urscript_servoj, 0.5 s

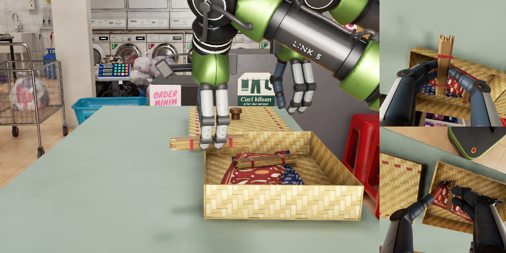R joints -40 19 99 -40 -103 -118, 502 47 921, 0 0 -100, -80 59 0, 33, tips 0 -26 145, 12 24 147, -12 24 147. L joints 16 12 106 35 -96 127, 547 288 903, 0 0 -100, 67 -74 0, 16, tips 0 18 145, 12 -16 147, -12 -16 147. Torso joints 618. Base. Camera 223 842 1088, 53 -81 -25, -84 -55 -1
servoj([-0.7046, 0.3285, 1.7364, -0.6994, -1.8046, -2.0612]) # right
rq_move(189) # right
set_thumb([0.000, -0.026, 0.145]) # right
set_index([0.012, 0.024, 0.147]) # right
set_middle([-0.012, 0.024, 0.147]) # right
servoj([0.2761, 0.2027, 1.8581, 0.6139, -1.6722, 2.2195]) # left
rq_move(222) # left
set_thumb([0.000, 0.018, 0.145]) # left
set_index([0.012, -0.016, 0.147]) # left
set_middle([-0.012, -0.016, 0.147]) # left
set_torso([0.618])
set_base([0.000, 0.000, 0.0000])

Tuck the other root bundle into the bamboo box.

servoj([-0.7041, 0.3295, 1.7341, -0.6992, -1.8032, -2.0607]) # right
rq_move(188) # right
set_middle([-0.012, 0.024, 0.146]) # right
servoj([0.1999, -0.0146, 2.1209, 0.6675, -1.7759, 2.1747]) # left
rq_move(251) # left
set_thumb([0.000, 0.002, 0.138]) # left
set_index([0.012, -0.003, 0.142]) # left
set_middle([-0.012, -0.002, 0.142]) # left
